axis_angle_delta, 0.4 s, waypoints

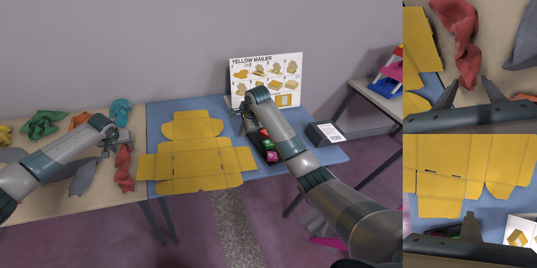R 700 -331 857, 24 -2 -97, 97 -9 24, 0. L 767 214 810, 38 -1 -93, 0 100 0, 70. Base. Camera 135 -17 1514, 67 -15 -73, -21 -98 0

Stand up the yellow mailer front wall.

right position: 0.0 0.0 0.0; gripper: 0.0
left position: 1.4 0.0 3.9; rotation: 0.07 1.00 0.03 0.1; gripper: 10.0
base: 0.0 0.0 0.0
